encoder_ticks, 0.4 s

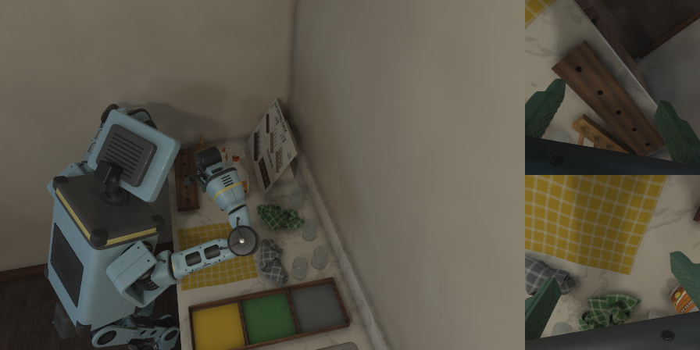R joints 129 34 -66 108 -68 115 -98, 406 -146 268, 0 0 -100, 0 100 0, 110. L joints 135 37 -69 123 -61 110 -77, 337 150 258, 6 5 -100, -18 98 4, 90. Torso joints 424. Base. Camera -115 -1002 1396, 47 52 -71, 75 -66 1
3512,2429,1292,3273,1280,3357,930,110,3580,2467,1264,3448,1358,3301,1177,90,424,0,0,2048

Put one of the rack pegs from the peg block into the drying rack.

3513,2429,1292,3272,1280,3358,929,110,3674,2536,1059,3371,1248,3241,1104,76,424,0,0,2048
